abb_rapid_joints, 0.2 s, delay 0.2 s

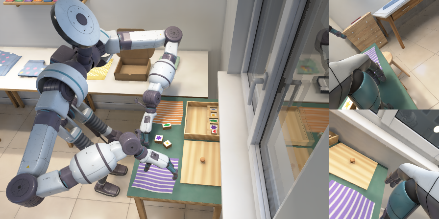R joints 41 75 -16 129 -128 71 -135, 603 -380 159, 0 0 -100, 100 0 0, 119, tips 21 -13 152, 30 130 154, 6 130 155. L joints 112 33 -114 128 58 -37 19, 439 -90 32, 0 0 -100, -4 100 0, 64, tips 21 -16 153, 30 -100 154, 5 -100 155. Torso joints 433. Camera 837 -1026 1270, -20 68 -71, 97 23 -5
T_ROB_R: MoveAbsJ [41.1,74.5,-16.0,129.2,-128.4,70.6,-135.1], vmax, fine, tool0;
T_ROB_R: g_MoveTo 119.0;
T_ROB_R: Set_thumb [21.3,-13.5,151.9];
T_ROB_R: Set_index [30.0,129.6,153.6];
T_ROB_R: Set_middle [5.7,130.3,154.5];
T_ROB_L: MoveAbsJ [112.2,32.8,-113.6,127.8,57.8,-36.6,18.6], vmax, fine, tool0;
T_ROB_L: g_MoveTo 63.5;
T_ROB_L: Set_thumb [21.4,-16.2,153.3];
T_ROB_L: Set_index [30.0,-100.0,154.4];
T_ROB_L: Set_middle [5.3,-100.2,154.6];
Set_torso [432.9];

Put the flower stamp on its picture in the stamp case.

T_ROB_L: MoveAbsJ [113.9,33.5,-114.5,125.1,62.4,-34.3,14.3], vmax, fine, tool0;
T_ROB_L: g_MoveTo 63.8;
T_ROB_L: Set_thumb [21.5,-15.9,153.3];
T_ROB_L: Set_index [30.0,-100.1,154.4];
